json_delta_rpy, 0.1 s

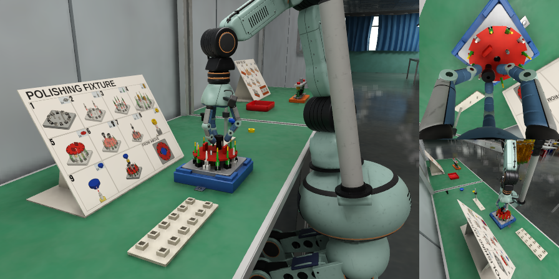R 241 262 109, 0 0 -100, 97 24 0, 32, tips 0 -24 146, 21 12 146, -21 12 146. Base. Camera -66 1028 347, 38 -88 -29, -92 -40 0

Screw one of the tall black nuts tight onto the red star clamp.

{"arm": {"rotation": {"roll": 0.1, "pitch": -0.1, "yaw": 11.4}, "grip": 0.22}}
